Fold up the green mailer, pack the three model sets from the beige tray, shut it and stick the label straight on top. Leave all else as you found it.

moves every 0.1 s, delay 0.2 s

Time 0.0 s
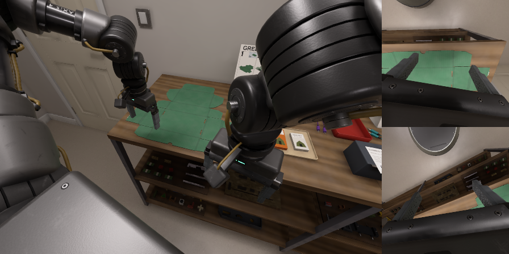C545 R522586292500600500415500552110e575490267 L455606362500600500415500552110e405508339 E532545

hold
R500497500 L500497500
R500491500e500491500 L500491500e500491500
R500483500e500483501 L500483500e500483501
R500476499e500476500 L500476499e500476500
R500473499e500475497 L500472499e500475498
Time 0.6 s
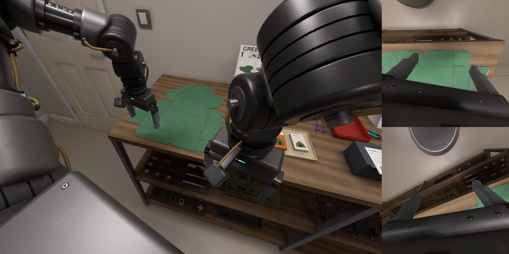C545 R522585292500600500415500552110e575491266 L455605362500600500415500552110e405509339 E532545

R500474500e500476497 L500474500e500476498
R501477500e501478499 L500477500e500478499
R501479500e501479500 L500479500e500479500
R500481500e500480501 L501480500e500480501
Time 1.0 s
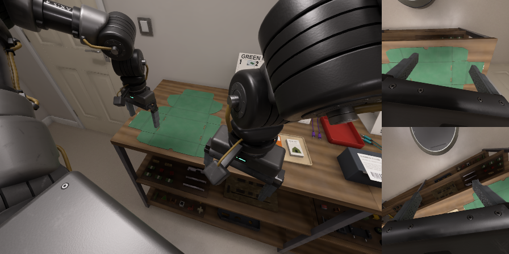C545 R522584292500600500415500552110e575490266 L455604363500600500415500552110e405508339 E532545

R500480499e500480501 L500480500e500480501
R500482499e500481502 L500482500e500481502
R500488500e500485503 L500489499e501485503
hold
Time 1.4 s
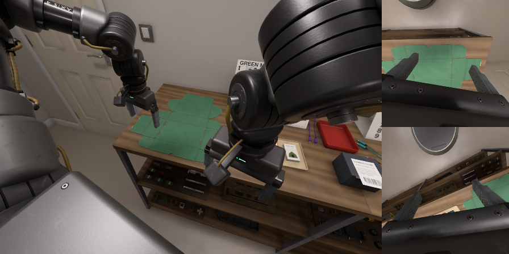C545 R522584292500600500415500552110e575490266 L455604362500600500415500552110e405508339 E532545

L500500500
R500500500
hold
hold
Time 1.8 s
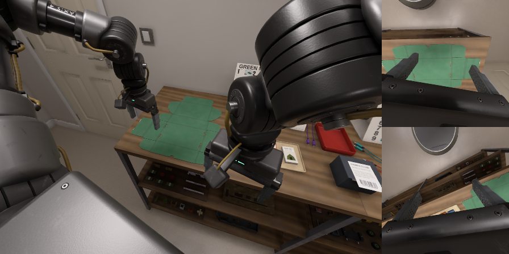C545 R522586292500600500415500552110e575490267 L455606362500600500415500552110e405508339 E532545

E498500
E481502
E452506
E421511
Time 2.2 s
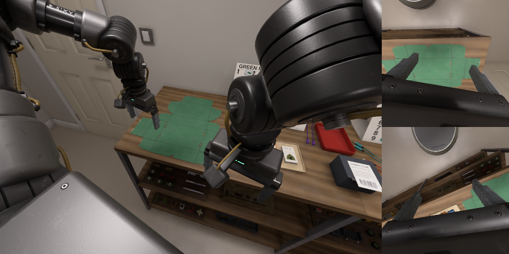C545 R522586292500600500414500552110e575490267 L455606362500600500414500552110e405508339 E531545

E401513
E400513
E422510
hold
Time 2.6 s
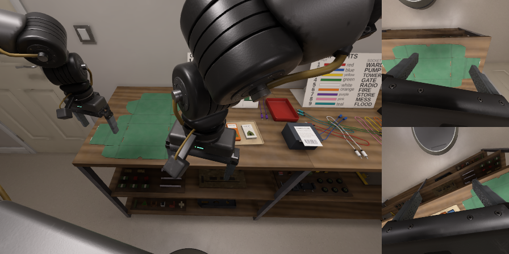C547 R500585296500600500402500521110e558489290 L414605341500600500402500521110e374507303 E512547

hold
hold
hold
hold
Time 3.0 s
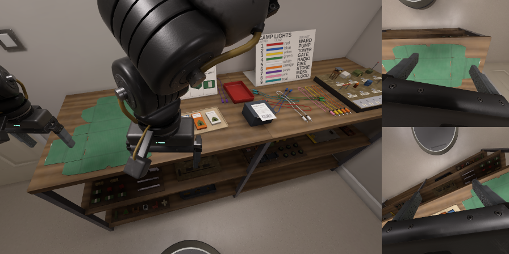C549 R486585295500600500400500501110e544488302 L392604321500600500400500500110e361506276 E500549

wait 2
B500500501
B499500507
B497500517
B496500527
L498499498 B495500536
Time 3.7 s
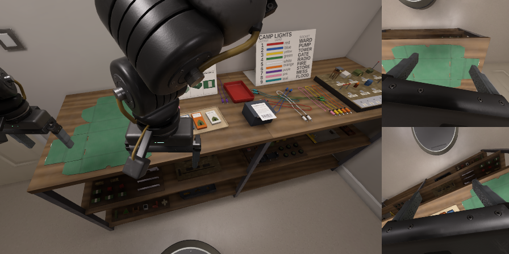C549 R486585295500600500400500500110e544488301 L392604321500600500400500500110e361506276 E500549

B493500545
R499500499 L499500499 B492500553
L500500498 B491499560
B490499566
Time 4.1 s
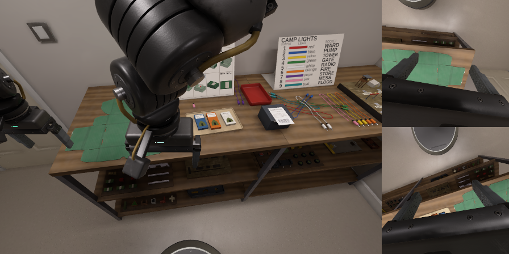C549 R486585295500600500400500500110e546488301 L392604321500600500400500500110e362506278 E500549

B489499571
R499499499 B489499574
L500499499 B488499578
B488499580
